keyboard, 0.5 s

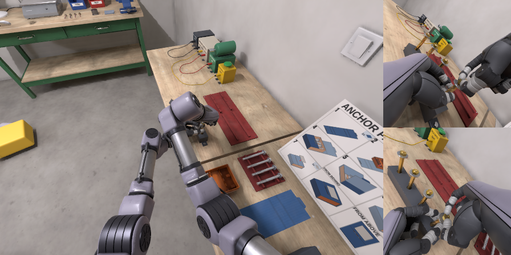R 48 558 453, -1 100 0, 70 0 71, 1, tips 15 35 108, 22 57 110, 5 45 63, -12 43 56, -28 40 51. L 44 586 456, 99 16 2, 2 0 -100, 4, tips 15 -37 124, 21 -55 125, 5 -57 125, -12 -43 56, -28 -40 51. Base. Head -16 52. Camera 1457, 0 78 62, 100 0 0

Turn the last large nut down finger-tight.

R> a2 r1 s2 e33 x1 L> x4
